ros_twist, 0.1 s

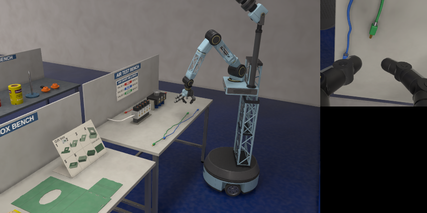R 528 119 146, -4 -39 -92, 99 -12 0, 29, tips 0 -30 176, 30 125 157, 0 22 177, -30 125 157. Base. Camera 537 3015 1247, 9 -92 -37, -99 -10 2

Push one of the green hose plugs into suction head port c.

twist: {linear: {x: 0.003, y: -0.030, z: -0.182}, angular: {x: -0.06, y: 0.01, z: 0.07}}
gripper: {position: 0.000}
thumb: {thumb_x: 0.000, thumb_y: 0.096, thumb_z: -0.036}
index: {index_x: 0.000, index_y: -0.027, index_z: 0.028}
middle: {middle_x: 0.000, middle_y: -0.148, middle_z: -0.072}
ring: {ring_x: 0.000, ring_y: -0.027, ring_z: 0.028}
cmd_vel: {linear: {x: 0.000, y: 0.000}, angular: {z: 0.00}}
